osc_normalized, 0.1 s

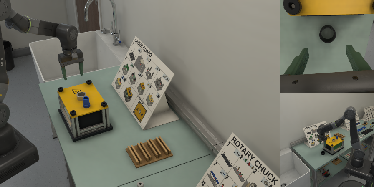R 500 22 1031, 0 0 -100, -96 28 0, 74. Base. Camera -313 -1235 1923, 59 58 -57, 69 -72 -1

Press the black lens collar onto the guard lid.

[0.001, 0.001, -0.117, 0.000, 0.000, 0.000, -0.35, 0.000, 0.000, 0.000]
